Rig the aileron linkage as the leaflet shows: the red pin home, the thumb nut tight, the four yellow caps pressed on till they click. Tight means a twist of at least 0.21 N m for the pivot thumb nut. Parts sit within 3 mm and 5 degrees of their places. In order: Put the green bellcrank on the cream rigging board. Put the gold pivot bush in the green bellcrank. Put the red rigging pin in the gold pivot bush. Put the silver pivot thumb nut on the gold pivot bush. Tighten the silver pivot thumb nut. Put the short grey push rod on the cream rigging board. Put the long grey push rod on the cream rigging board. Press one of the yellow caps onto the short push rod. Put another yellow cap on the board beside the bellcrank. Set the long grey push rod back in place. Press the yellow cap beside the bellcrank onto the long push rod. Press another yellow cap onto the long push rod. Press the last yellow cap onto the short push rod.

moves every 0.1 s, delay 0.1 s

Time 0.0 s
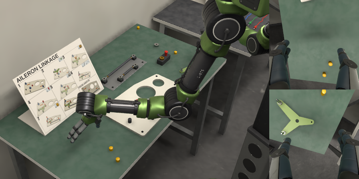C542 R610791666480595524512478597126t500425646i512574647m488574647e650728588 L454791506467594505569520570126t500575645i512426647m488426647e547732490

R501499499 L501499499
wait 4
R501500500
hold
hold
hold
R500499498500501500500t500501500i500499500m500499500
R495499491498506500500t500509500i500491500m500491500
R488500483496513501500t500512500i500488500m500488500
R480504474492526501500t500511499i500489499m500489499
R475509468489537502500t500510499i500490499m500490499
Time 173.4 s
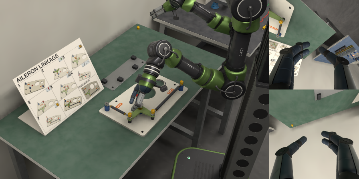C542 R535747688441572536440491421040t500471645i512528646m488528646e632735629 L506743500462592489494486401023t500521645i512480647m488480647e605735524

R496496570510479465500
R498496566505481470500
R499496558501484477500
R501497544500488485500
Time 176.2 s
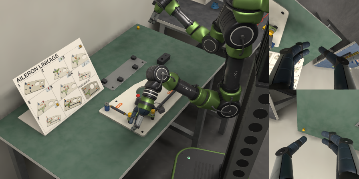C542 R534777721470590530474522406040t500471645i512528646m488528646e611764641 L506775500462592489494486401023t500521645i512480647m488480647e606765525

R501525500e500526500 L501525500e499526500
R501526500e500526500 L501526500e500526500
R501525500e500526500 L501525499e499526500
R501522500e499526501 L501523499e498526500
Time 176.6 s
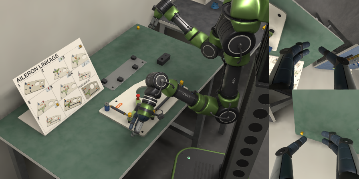C542 R534786722470590530474522406040t500471645i512528646m488528646e611773641 L506784500462592489494486401023t500521645i512480647m488480647e606774525

R501517499e498524502 L501517499e496525500
R501510499e498517501 L501511500e496518500
hold
R501501500
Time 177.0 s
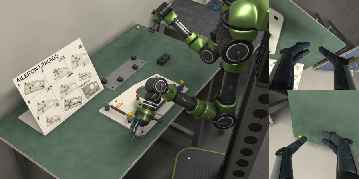C542 R534791721470590530474522406040t500471645i512528646m488528646e610779641 L506788500462592489494486401023t500521645i512480647m488480647e605780525

hold
hold
R496500509499500499500
R490499520498499498500
R481500536497499496500
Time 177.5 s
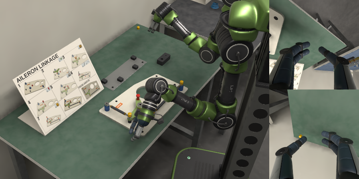C542 R533791724470591529474522406040t500471645i512528646m488528646e608778644 L506789500462592489494486401023t500521645i512480647m488480647e605780524

R474502548496499495500
R469504558495499495500
R467507561494498494500
R470513558489498491500
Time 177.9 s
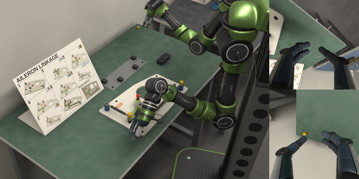C542 R523793742476594523477518404040t500471645i512528646m488528646e593772658 L506789500462592489494486401023t500521645i512480647m488480647e605780524

R473517552483498487500
R479521541480498485500
R484524530480498485500
R491524517484499489500
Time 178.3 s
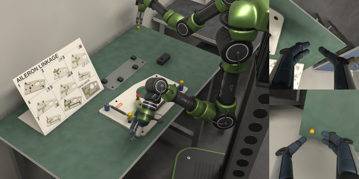C542 R515800757492600502481500402040t500471645i512528646m488528646e577754678 L506789500462592489494486401023t500521645i512480647m488480647e605780525

R496520508490500493500
R500513501495500497500
hold
hold
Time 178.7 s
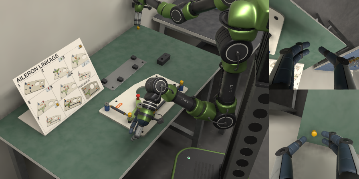C542 R514806759499600492481492402040t500471645i512528646m488528646e572745685 L506789500462592489494486401023t500521645i512480647m488480647e605780525

R501499499
hold
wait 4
R501498498
hold
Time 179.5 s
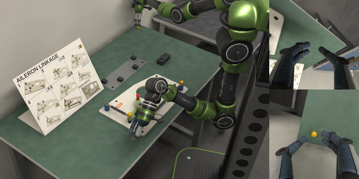C542 R514806759498600492481492402040t500471645i512528646m488528646e572745685 L506789500462592489494486401023t500521645i512480647m488480647e605780525

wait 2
R501506499t500504500i500495500m500496500
R501513499
R501516499t500504500m500496500
R500514499t500504500i500495500m500496500
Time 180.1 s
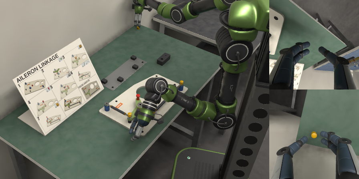C542 R514810759499600492481492402032t500475645i512524646m488525646e572744685 L506789500462592489494486401023t500521645i512480647m488480647e605780525

R500510498500500500500t500504500m500496500
R500506498t500504500i500495500m500496500
Rt500504500i500495500m500496500
R501500499t500504500i500495500m500496500
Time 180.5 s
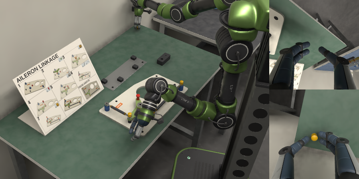C542 R513813759499600492481492402022t500480645i512518646m488520646e571744685 L506789500462592489494486401023t500521645i512480647m488480647e605780525

Rt500504500i500495500m500496500
Rt500504500i500495500m500496500
Rt500504500i500495500m500496500
Rt500504500i500495500m500496500
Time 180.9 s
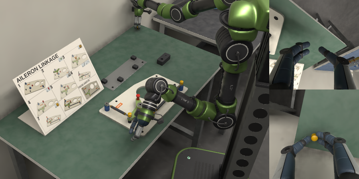C542 R513813759499600492481492402013t500484645i512513647m488515646e571744685 L506789500462592489494486401023t500521645i512480647m488480647e605780525

Rt500499500i500500499m500496501
Ri500501500m500496501
Rm500495500
Rm500494500
